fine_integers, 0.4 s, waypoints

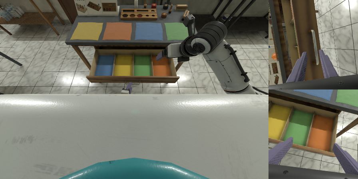R 501 -197 958, 54 3 -84, 8 -100 2, 119. L 441 30 711, 86 -18 -48, -49 0 -87, 36. Base. Head 0 66. Camera 130 0 1345, 41 0 -91, 0 -100 0
50111,-19674,95796,-30076,-1369,-8903,11899,44086,2985,71118,-15257,17009,-10875,3574,0,0,0,7,11503

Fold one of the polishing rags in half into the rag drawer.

49960,-18845,96022,-30008,-4730,-7820,10710,43052,4767,74776,-16389,17970,-9582,3574,6,0,0,7,11499
